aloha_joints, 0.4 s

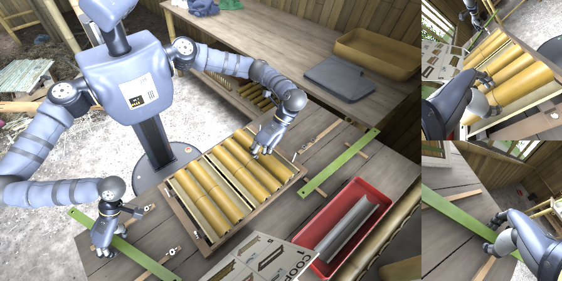R joints 73 55 -85 116 46 -106 119, 496 -304 801, 0 0 -100, 48 -88 0, 41, tips 15 19 124, 23 75 125, 6 75 126, -10 40 66, -21 39 60. L joints 54 56 -41 91 103 -88 -58, 512 284 865, 1 0 -100, -8 100 0, 52, tips 16 -13 125, 24 -80 125, 6 -80 125, -10 -40 66, -21 -39 60. Torso joints 575. Base. Camera 840 -104 1552, -55 29 -79, 54 84 -7
[0.947, 0.980, -0.721, 1.589, 1.791, -1.530, -1.007, 0.54, 0.016, -0.013, 0.125, 0.024, -0.080, 0.125, 0.006, -0.080, 0.125, -0.010, -0.040, 0.066, -0.021, -0.039, 0.060, 1.281, 0.954, -1.480, 2.032, 0.805, -1.858, 2.079, 0.42, 0.015, 0.019, 0.124, 0.023, 0.075, 0.125, 0.006, 0.075, 0.126, -0.010, 0.040, 0.066, -0.021, 0.039, 0.060, 0.575, 0.000, 0.000, 0.000]

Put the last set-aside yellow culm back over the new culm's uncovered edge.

[0.921, 0.978, -0.727, 1.582, 1.778, -1.512, -1.026, 0.54, 0.016, -0.013, 0.125, 0.024, -0.081, 0.125, 0.006, -0.081, 0.125, -0.010, -0.040, 0.065, -0.021, -0.039, 0.060, 1.282, 0.955, -1.481, 2.032, 0.805, -1.858, 2.078, 0.42, 0.015, 0.019, 0.124, 0.023, 0.075, 0.125, 0.006, 0.075, 0.126, -0.010, 0.040, 0.066, -0.021, 0.039, 0.059, 0.575, 0.000, 0.000, 0.000]
